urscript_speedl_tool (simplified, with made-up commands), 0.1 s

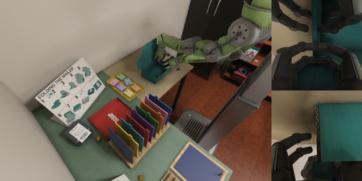R 269 862 1064, -56 67 49, -66 0 -75, 29, tips 18 -18 130, 18 27 132, -18 19 130, -18 -18 130. L 222 834 1093, 3 98 20, -66 17 -73, 0, tips 18 4 126, 18 -7 126, -18 -5 130, -18 5 130. Base. Camera 1680, 0 76 65, 100 0 0

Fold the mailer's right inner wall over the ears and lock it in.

right: speedl(in_tool([-0.002, 0.000, 0.014, 0.00, 0.00, 0.00]), a=5)
right: rq_move(197)
right: set_thumb([0.000, 0.000, 0.000])
right: set_index([0.000, 0.000, 0.000])
right: set_middle([0.000, 0.000, 0.000])
right: set_ring([0.000, 0.000, 0.000])
left: speedl(in_tool([-0.026, -0.034, -0.076, 0.00, 0.00, 0.00]), a=5)
left: rq_move(255)
left: set_thumb([0.000, 0.000, 0.000])
left: set_index([0.000, 0.000, 0.000])
left: set_middle([0.000, 0.000, 0.000])
left: set_ring([0.000, 0.000, 0.000])
set_base([0.000, 0.000, 0.00])
